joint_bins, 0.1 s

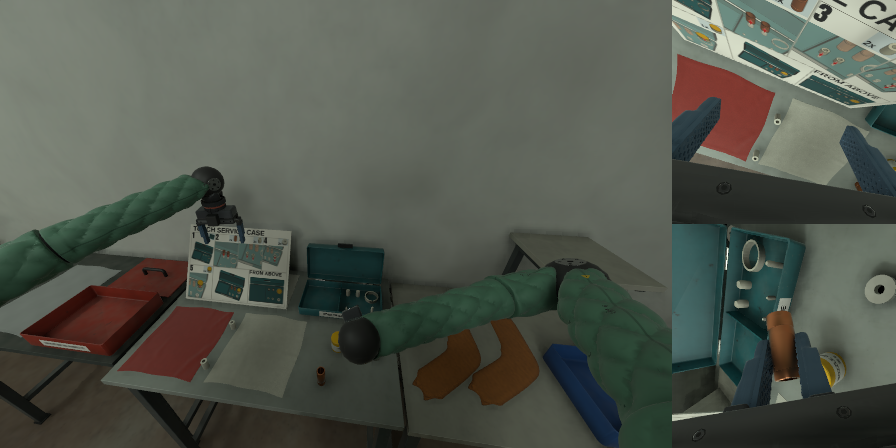R joints 74 39 -104 137 -159 99 -7, 588 -87 124, 70 -11 -71, -70 -34 -63, 22. L joints 77 53 -70 97 83 -100 42, 820 353 285, 0 0 -100, 0 -100 0, 110. Torso joints 750. Camera 155 -2 715, 87 -4 -49, -5 -100 0

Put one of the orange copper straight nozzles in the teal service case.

125 129 132 127 128 128 137 2 128 128 128 128 128 128 128 255 128
